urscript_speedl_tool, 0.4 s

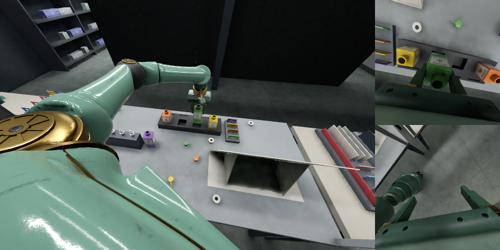R 549 195 -329, 0 100 0, 77 0 -63, 110. L 59 478 522, 0 100 -1, -99 0 16, 50. Base. Head 39 49. Camera 634, 0 75 66, 100 0 0

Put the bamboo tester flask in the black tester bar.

speedl(in_tool([0.000, 0.000, 0.000, 0.00, 0.00, 0.00]), a=5) # right
rq_move(0) # right
speedl(in_tool([-0.005, -0.003, 0.034, 0.00, 0.00, 0.00]), a=5) # left
rq_move(163) # left
set_base([0.000, 0.000, 0.000])
set_head([0.00, 0.00])
